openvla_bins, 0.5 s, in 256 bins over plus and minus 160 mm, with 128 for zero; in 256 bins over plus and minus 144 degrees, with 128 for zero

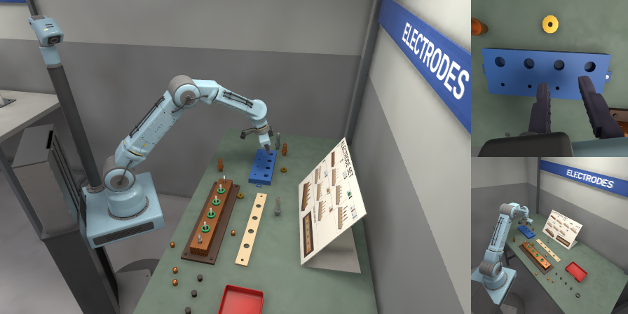R 146 -44 1375, 32 78 54, 3 56 -82, 32. Base. Camera 1734, -1 -83 -56

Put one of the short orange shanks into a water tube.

182 95 210 128 128 123 112 128 128 128
